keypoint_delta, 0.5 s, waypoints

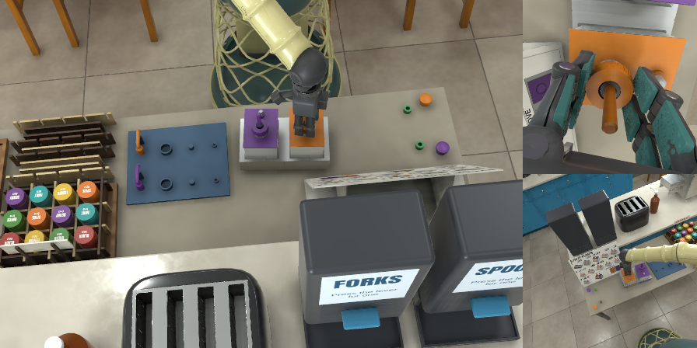R 42 1333 823, 0 100 0, 22 0 98, 40. Camera 2289, -5 89 45, 100 5 0

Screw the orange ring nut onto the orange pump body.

R500500501457500508542499489
